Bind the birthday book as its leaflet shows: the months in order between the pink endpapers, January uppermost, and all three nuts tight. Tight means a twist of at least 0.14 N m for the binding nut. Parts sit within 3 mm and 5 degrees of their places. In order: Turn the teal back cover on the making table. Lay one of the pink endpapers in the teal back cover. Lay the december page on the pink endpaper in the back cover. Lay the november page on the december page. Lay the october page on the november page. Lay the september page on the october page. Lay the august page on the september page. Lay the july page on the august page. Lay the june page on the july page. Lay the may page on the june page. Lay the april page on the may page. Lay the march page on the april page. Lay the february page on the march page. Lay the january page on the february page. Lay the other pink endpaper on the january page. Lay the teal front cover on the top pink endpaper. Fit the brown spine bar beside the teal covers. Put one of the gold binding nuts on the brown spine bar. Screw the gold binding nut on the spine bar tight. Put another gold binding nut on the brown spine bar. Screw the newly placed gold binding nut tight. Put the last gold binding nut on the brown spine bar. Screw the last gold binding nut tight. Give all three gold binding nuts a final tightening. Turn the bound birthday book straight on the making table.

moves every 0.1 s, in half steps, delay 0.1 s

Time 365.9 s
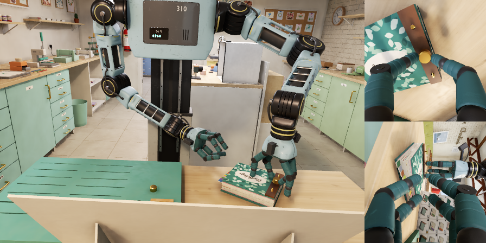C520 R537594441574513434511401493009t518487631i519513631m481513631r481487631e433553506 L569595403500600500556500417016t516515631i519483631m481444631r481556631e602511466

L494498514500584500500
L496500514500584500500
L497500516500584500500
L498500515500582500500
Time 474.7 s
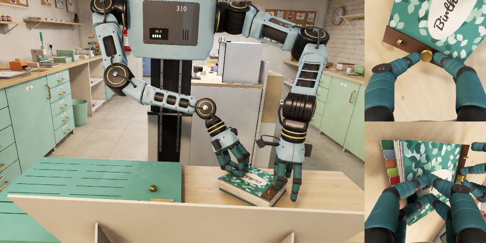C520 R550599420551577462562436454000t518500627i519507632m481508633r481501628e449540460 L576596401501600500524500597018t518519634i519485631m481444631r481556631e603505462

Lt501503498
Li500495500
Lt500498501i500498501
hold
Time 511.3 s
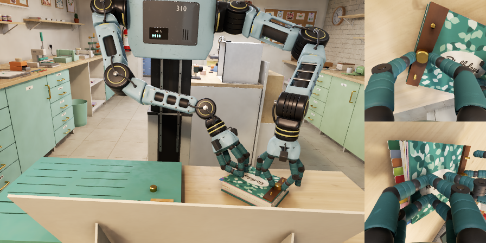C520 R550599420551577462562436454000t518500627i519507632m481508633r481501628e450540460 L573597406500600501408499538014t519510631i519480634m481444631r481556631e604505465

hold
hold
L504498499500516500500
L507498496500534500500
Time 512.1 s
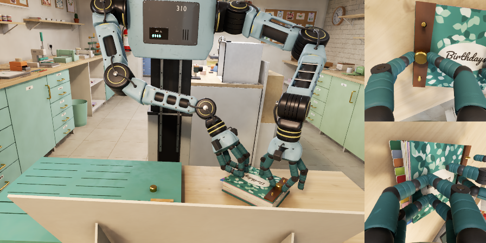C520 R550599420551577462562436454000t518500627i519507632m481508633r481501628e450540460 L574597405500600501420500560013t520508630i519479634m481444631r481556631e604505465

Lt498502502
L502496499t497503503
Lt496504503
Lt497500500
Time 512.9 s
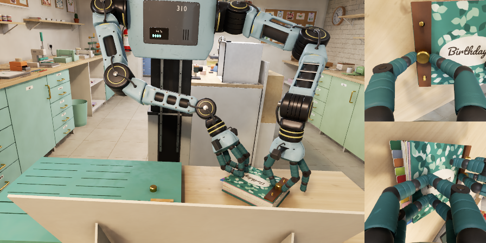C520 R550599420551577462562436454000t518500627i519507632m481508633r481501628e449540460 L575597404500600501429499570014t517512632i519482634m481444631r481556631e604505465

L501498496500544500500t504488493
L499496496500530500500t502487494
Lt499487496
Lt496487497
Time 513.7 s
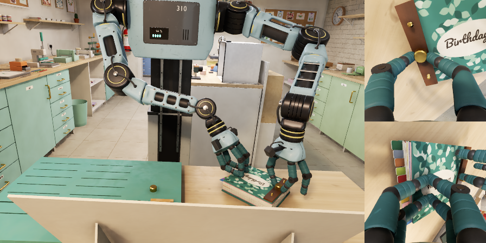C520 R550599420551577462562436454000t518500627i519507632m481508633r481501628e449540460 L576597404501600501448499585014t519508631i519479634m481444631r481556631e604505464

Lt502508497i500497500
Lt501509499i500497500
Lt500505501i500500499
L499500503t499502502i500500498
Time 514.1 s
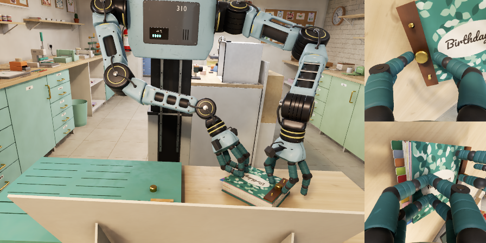C520 R550599420551577462562436454000t518500627i519507632m481508633r481501628e449540460 L576597404501600501448499585028t520520629i519475634m481444631r481556631e604505464

Li500500498
Lt499499501i500500498
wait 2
L498498501500488500500
L496498501500476500500
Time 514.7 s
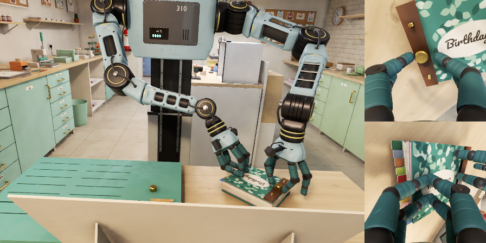C520 R550599420551577462562436454000t518500627i519507632m481508633r481501628e449540460 L576597404501600501448499585028t519520631i519476632m481444631r481556631e604505464

L496498501500464500500
L495498504500456500500
L495498504500450500500
L494498506500446500500
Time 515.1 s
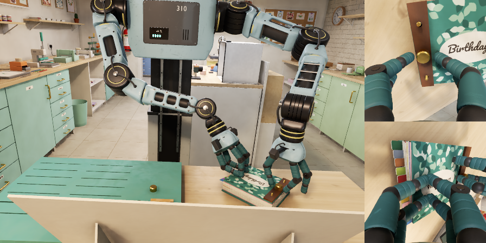C520 R550599420551577462562436454000t518500627i519507632m481508633r481501628e449540460 L576597404500600501434499575028t519520631i519476631m481444631r481556631e604505464

L492498507500448500500
L492498507499450498500
L491498505499458498500
L493498504500466500500
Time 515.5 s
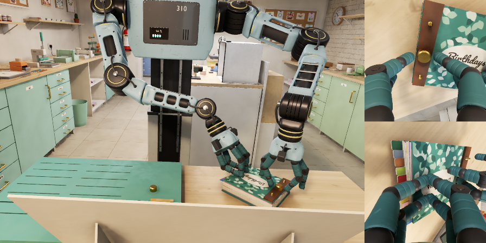C520 R550599420551577462562436454000t518500627i519507632m481508633r481501628e449540460 L574597404500600501413499549028t519520631i519476631m481444631r481556631e604505465

L495498504498478501500
hold
hold
L498498501500500500500
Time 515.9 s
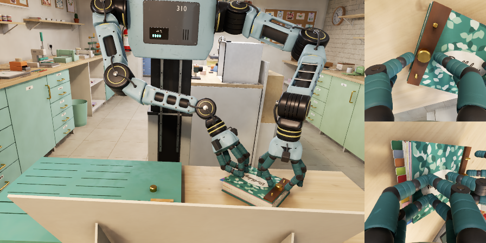C520 R550599420551577462562436454000t518500627i519507632m481508633r481501628e449540460 L574597405500600501407500538028t519520631i519476631m481444631r481556631e604506465

hold
hold
Lt500490500i500506501
L499500503
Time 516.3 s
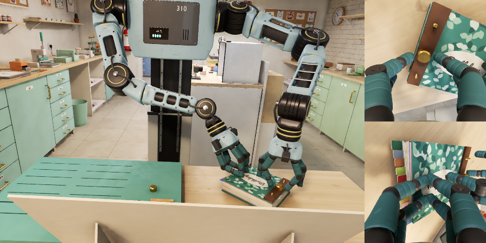C520 R550599420551577462562436454000t518500627i519507632m481508633r481501628e449540460 L574597405500600501407500538027t519520631i519476632m481444631r481556631e604506465

Li500507501
Lt499492499i500508500
Lt499490497i500509499
Lt499487496i500510499
Lt499485494i500510498
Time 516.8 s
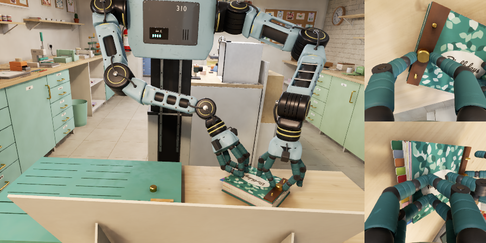C520 R550599420551577462562436454000t518500627i519507632m481508633r481501628e450540460 L573597405500600501408499538014t518511632i519481634m481444631r481556631e604506465

Lt500484493
Lt500483491
Lt501484491
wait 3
L504498499500516500500
L508498498500534500500
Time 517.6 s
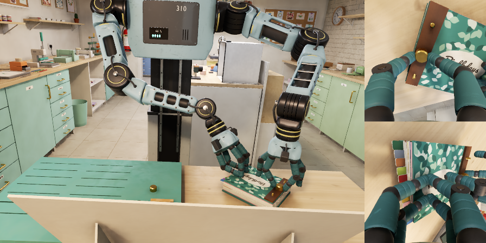C520 R550599420551577462562436454000t518500627i519507632m481508633r481501628e450540460 L573597405500600501408500538014t519509631i519479634m481444631r481556631e604506465

L511498495500548500500
L511498495500550500500
L507498496500536500500
L504498499500520500500
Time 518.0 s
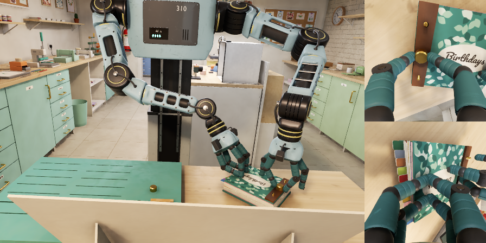C520 R550599420551577462562436454000t518500627i519507632m481508633r481501628e450540460 L575597404500600501418500558014t519509630i519479634m481444631r481556631e604505465

hold
hold
hold
L503498497500518500500
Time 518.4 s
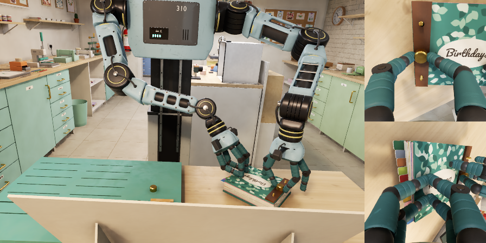C520 R550599420551577462562436454000t518500627i519507632m481508633r481501628e450540460 L575597404501600501424500565013t519508630i519479634m481444631r481556631e604505465

L505498494500536500500
L506498492500548500500
L506498492500550500500
L504498492500538500500
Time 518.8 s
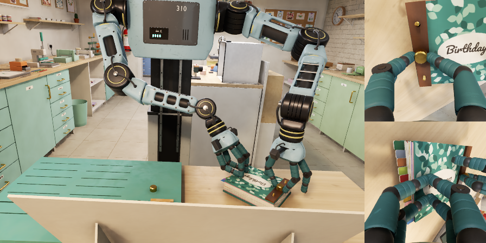C520 R550600420551577462562436454000t518500627i519507632m481508633r481501628e450540460 L576597404501600501434500575013t519508630i519479634m481444631r481556631e604505464

L503498495
Lt499502501
Lt498503502
Lt497503502
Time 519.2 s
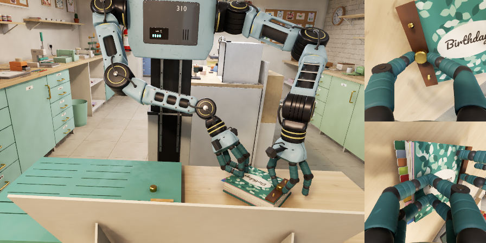C520 R550600420551577462562436454000t518500627i519507632m481508633r481501628e450540460 L577597403501600501447500585013t519508630i519479634m481444631r481556631e604505464

Lt497499501
Lt500512499i500494500
Lt502508497i500491500
Lt503508497i500491500
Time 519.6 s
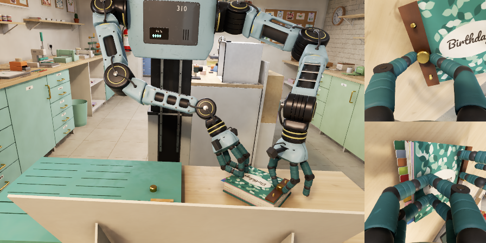C520 R550600420551577462562436454000t518500627i519507632m481508633r481501628e449540460 L577597403501600501447500585018t517515633i519481634m481444631r481556631e604505464

Lt501507499i500494500
Lt500504501i500500499
Lt499501501i500502498
hold
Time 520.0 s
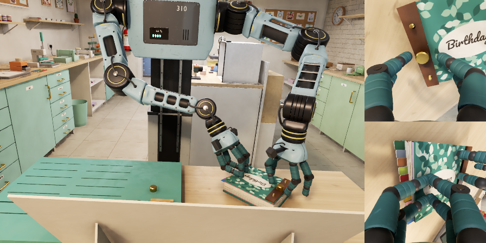C520 R550600420551577462562436454000t518500627i519507632m481508633r481501628e449540460 L577597403501600501448500585035t519525631i519474633m481444631r481556631e604505464

Lt500499500i500502498
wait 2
R496498501 L499494503
R496494501 L497490503
R496488499 L498484501
R496484501 L498478501
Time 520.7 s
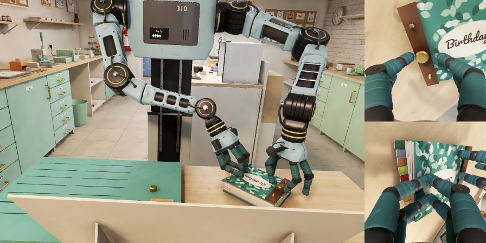C520 R550599420551577462562437454000t518500627i519507632m481508633r481501628e449540460 L577596403501600501448500585032t519524631i519476631m481444631r481556631e604505464

R496478501 L499474503
R497474503 L499470503
R499472503 L499470503
R498474501e498494488 L499470503
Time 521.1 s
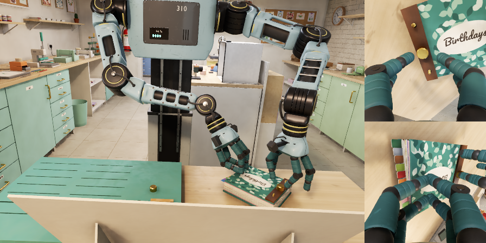C520 R550596420551577462562436454000t518500627i519507632m481508633r481501628e448540459 L577592403501600501448500585032t519524631i519476631m481444631r481556631e605504465

R500478500 L497474503e504486501
R501482502 L497478503
R499484503 L499482503
R499486503 L498486501
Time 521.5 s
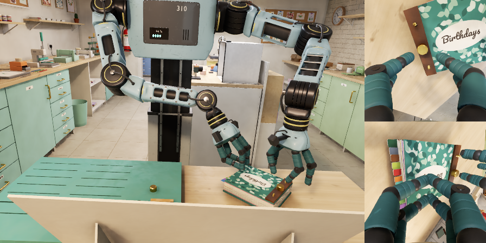C520 R550592420551577462562437454000t518500627i519507632m481508633r481501628e448539458 L577588403501600501448500585032t519524631i519476631m481444631r481556631e606501466

hold
hold
hold
L499496503
hold
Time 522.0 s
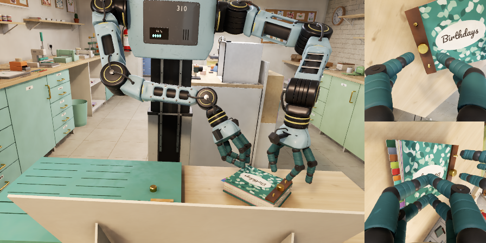C520 R550591420551577462562437454000t518500627i519507632m481508633r481501628e447539457 L577587403501600501448500585032t519524631i519476631m481444631r481556631e606501466

Re499506496 Le503504501
Re498512494 Le503508501
Re498520492 Le505514503
R499496503e498524492 Le506518505
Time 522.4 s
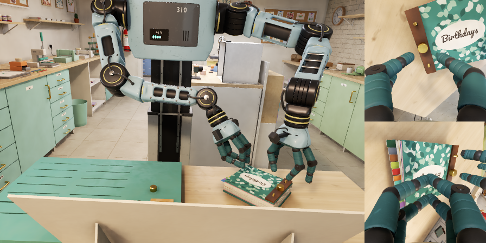C520 R550591420551577462562436454000t518500627i519507632m481508633r481501628e447540457 L577587403501600501448500585032t519524631i519476631m481444631r481556631e606501466

Re497528490 Le506524506
Re497532490 Le506528506
Re498536488 L498496501e506530506
Re498540488 Le506534506
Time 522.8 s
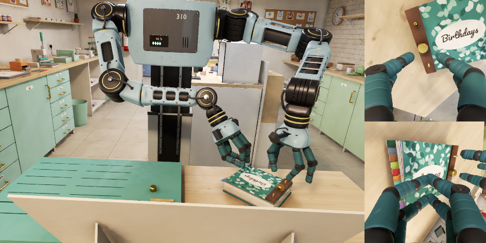C520 R550591420551577462562437454000t518500627i519507632m481508633r481501628e446544456 L577587403501600501448500585032t519524631i519476631m481444631r481556631e608504467

Re500542485 Le507536508
Re500544487 Le507540508
Re502542487 L497498503e506540506
Re502542487 Le506540506
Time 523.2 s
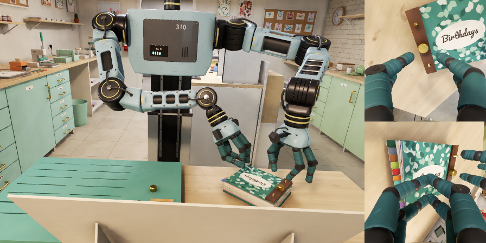C520 R550591420551577462562437454000t518500627i519507632m481508633r481501628e446551454 L577587403501600501448500585032t519524631i519476631m481444631r481556631e609510469

Re504542486 Le504540505
Re504542486 Le504542505
Re507542487 Le503542503
Re507540487 Le503540503
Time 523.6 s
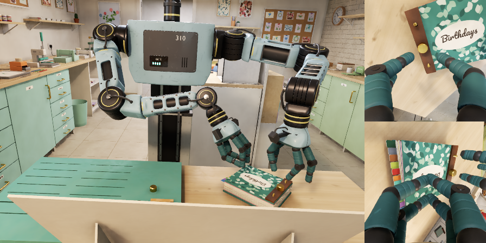C520 R550591420551577462562436454000t518500627i519507632m481508633r481501628e446558451 L577586403501600501448500585032t519524631i519476631m481444631r481556631e610517470

Re507536489 L499500503e503538501
R498500501e507530489 Le503534501
Re506526492 Le500530500
Re506522494 Le500524500
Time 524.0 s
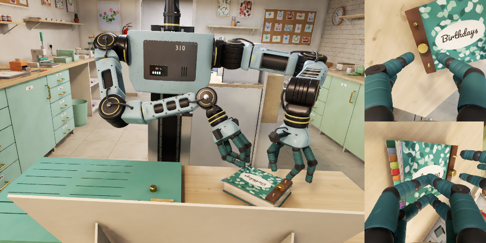C520 R550591420551577462562437454000t518500627i519507632m481508633r481501628e447564449 L577587403501600501448500585032t519524631i519476631m481444631r481556631e610523471

Re505518494 L498500501e500520500
hold
hold
hold
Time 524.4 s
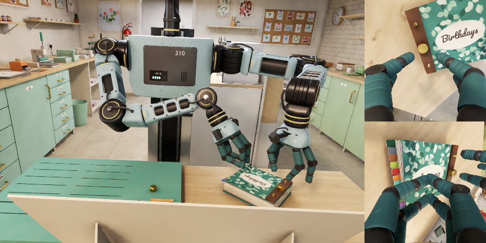C520 R550591420551577462562437454000t518500627i519507632m481508633r481501628e448568448 L577587403501600501448500585032t519524631i519476631m481444631r481556631e610527471

hold
R493502511496502495500t500515491i500464474m500463473r500526481 L492500500
R487502519491502490500t500508496i500474483m500472482r500517489 L484498497
R478500530487502485500t500495501i500493494m500492493r500498499 L470496491
R470498539483502480500t500486504i500506498m500505498r500486503 L457492484500498500500
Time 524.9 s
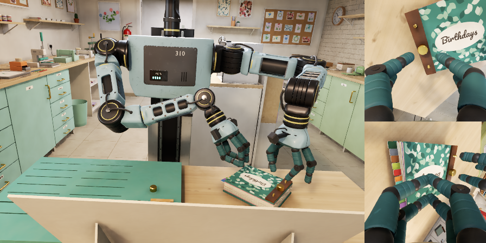C520 R549591421553575459560433455000t518499627i519508632m481509633r481500628e446569449 L575587402501600501448500585032t519524631i519476631m481444631r481556631e610527470

R462498547478504476500i500507499m500506499r500486503 L442492476500494500500
R460498552474504470500i500507500m500506500 L430490471498488501500
R462500552471504467500 L418490465498482501500
R467504548470504465500 L410488461498478501500
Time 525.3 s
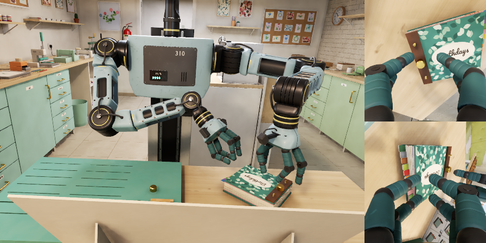C520 R544590428562561450548421463011t518486631i519514631m481514631r481487631e437575453 L566586398501600501444499583032t519524631i519476631m481444631r481556631e607528464

R473508542470504465500 L404488461500474500500
R478512538470504465500 L401490466500470500500
R482514535473504467500e456530554 L396496476498464501500
R484514534473504468500 L393502487498462501500
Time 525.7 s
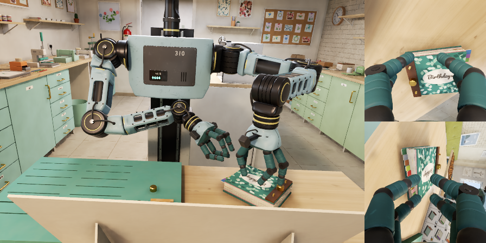C520 R540591435570539440531408476013t518486631i519515631m481515631r481486631e426581462 L551584391501600502432499573032t519524631i519476631m481444631r481556631e598529452

R485514532477504472500 L392506504498460501500
R487512527478502477500 L392510517498460501500
R490510522482502483500 L393510525500458500500
R493508517487502485500 L393510527500458500500
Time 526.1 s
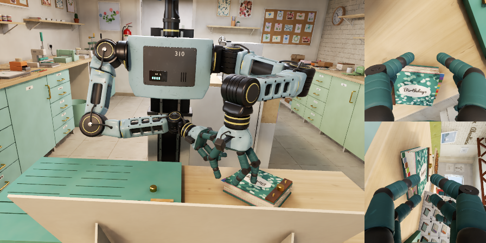C520 R537593439573520435516402488013t518486631i519515631m481515631r481486631e421586470 L533585391500600501417500556032t519524631i519476631m481444631r481556631e589530444

R495504510491502490500 L395508526500458500500
L396508528498460501500
L396508528498462501500
L396510530499464503500
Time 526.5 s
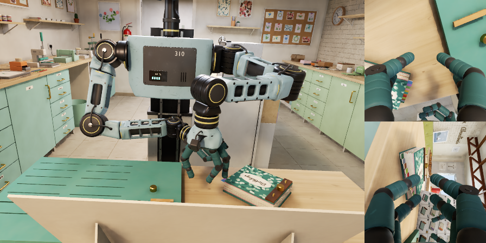C520 R537593440573513433510401493013t518486631i519515631m481515631r481486631e420587474 L516587395501600501406500534032t519524631i519476631m481444631r481556631e580532439

L396512530501468502500e429506474
L398514530501470502500
L404518528500476500500
L413524525498482501500
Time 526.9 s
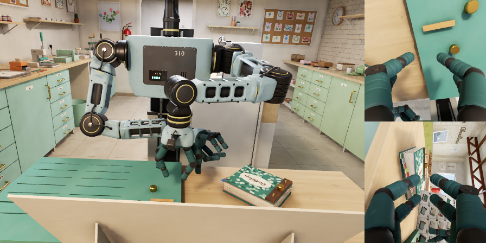C520 R537593440573512433510401493013t518486631i519515631m481515631r481486631e420586474 L501589399500600501402500518032t519524631i519476631m481444631r481556631e569534434

L431530521498488501500
L449534518
R501500502 L465534515
L476530512
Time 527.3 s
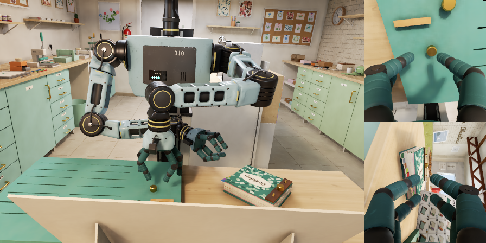C520 R537593440573512433510401493013t518486631i519515631m481515631r481486631e420586474 L487594402500600501400500509032t519524631i519476631m481444631r481556631e558536432

L486518509
hold
L499502503
hold
